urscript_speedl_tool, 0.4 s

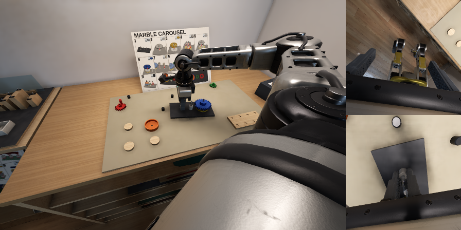R 43 390 439, 1 100 0, -7 0 100, 15. L -288 116 21, 0 100 0, 70 0 72, 110. Base. Head -46 46. Camera 1230, 0 72 70, 100 0 0

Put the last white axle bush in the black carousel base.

speedl(in_tool([0.001, 0.000, 0.003, 0.00, 0.00, 0.00]), a=5) # right
rq_move(188) # right
speedl(in_tool([0.000, 0.000, 0.000, 0.00, 0.00, 0.00]), a=5) # left
rq_move(0) # left
set_base([0.000, 0.000, 0.000])
set_head([0.00, 0.00])
